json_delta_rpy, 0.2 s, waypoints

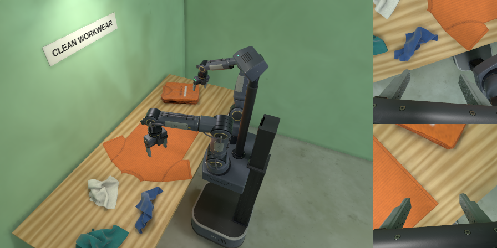R 418 -384 1118, 20 -15 -97, -62 -78 -1, 86. L 326 392 1238, 0 0 -100, -41 -91 0, 86. Base. Camera -171 1073 2184, 32 -66 -68, -90 -43 -1

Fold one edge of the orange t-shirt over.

{"right": {"position": {"x": -2.8, "y": 9.9, "z": -15.9}, "rotation": {"roll": 1.0, "pitch": 1.3, "yaw": -1.0}, "grip": 0.76}, "left": {"position": {"x": -3.7, "y": -22.1, "z": -29.1}, "rotation": {"roll": 0.1, "pitch": 0.1, "yaw": -7.5}, "grip": 0.76}, "base": {"forward": 0.2, "left": 0.2, "turn_left": 0.0}}
